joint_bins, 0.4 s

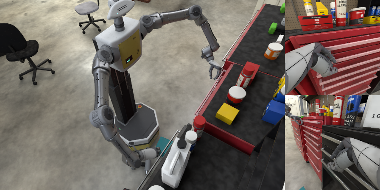R joints 61 62 -116 60 -146 -52 -100, 563 -366 27, -7 59 -80, 82 49 29, 5, tips 16 35 134, 17 66 135, 7 47 80, -10 43 71. L joints 71 72 -120 76 -120 -26 -103, 632 399 99, 17 -54 -83, -98 -2 -20, 10, tips 16 -35 135, 25 -65 135, 6 -58 134, -11 -66 131. Torso joints 900. Camera 882 -773 1250, -43 47 -77, 80 60 -8

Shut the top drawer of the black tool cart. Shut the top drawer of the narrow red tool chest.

128 127 128 127 128 128 129 14 128 128 128 128 128 128 128 128 128 128 128 128 128 128 128 128 128 128 128 54 128 128 128 128 128 128 128 123 128 128 128 128 128
